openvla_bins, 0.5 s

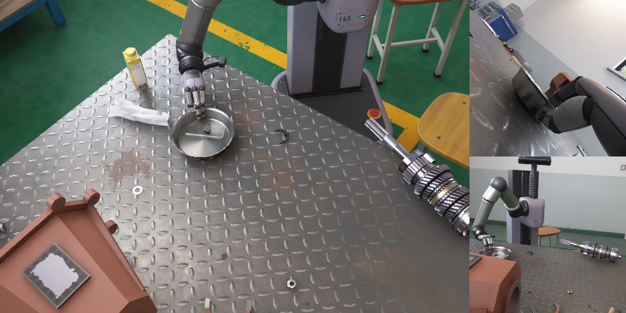R -82 -105 1206, 11 98 18, 6 18 -98, 0, tips 11 33 103, 15 43 104, 5 43 105, -8 37 47. Camera 930, -8 -59 -80

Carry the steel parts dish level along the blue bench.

128 129 130 133 127 128 1 128 128 128 128 128 128 128 128 128 128 128 128
